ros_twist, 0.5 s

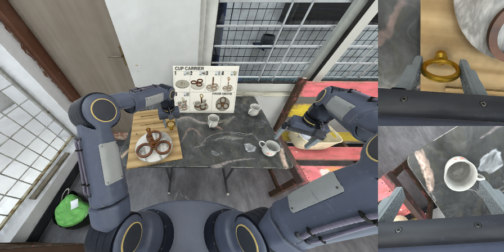R 372 -455 436, 0 0 -100, 42 91 0, 110. L 560 107 339, 0 0 -100, -19 98 0, 53. Base. Head 0 48. Camera 52 -1 896, 67 0 -75, 0 -100 0

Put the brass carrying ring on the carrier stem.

right_twist: {linear: {x: 0.000, y: 0.000, z: 0.000}, angular: {x: 0.00, y: 0.00, z: 0.00}}
right_gripper: {position: 0.110}
left_twist: {linear: {x: -0.011, y: 0.011, z: 0.142}, angular: {x: 0.00, y: 0.01, z: 0.41}}
left_gripper: {position: 0.043}
cmd_vel: {linear: {x: 0.000, y: 0.000}, angular: {z: 0.000}}
head: {pan: 0.00, tilt: 0.00}
